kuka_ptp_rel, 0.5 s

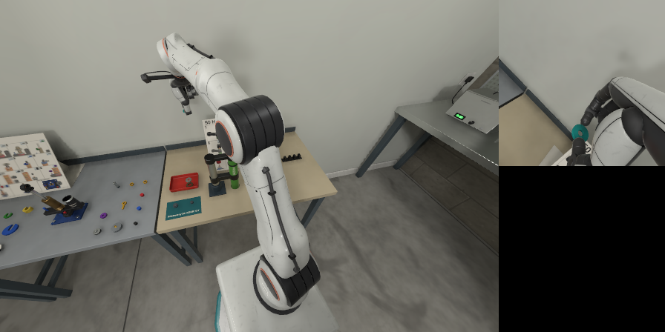R joints -10 25 66 -24 61 -8, 783 117 1123, 2 -5 -100, 100 5 1, 14, tips 24 41 155, 25 89 157, 9 64 89, -15 61 80, -31 59 73. Torso joints 455. Base. Head -23 48. Camera 15 126 1521, 62 -26 -74, -39 -92 0

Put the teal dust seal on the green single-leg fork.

PTP_REL {A1 5.48, A2 -18.39, A3 23.01, A4 7.47, A5 -5.87, A6 -5.47}
GRIP(0.0)
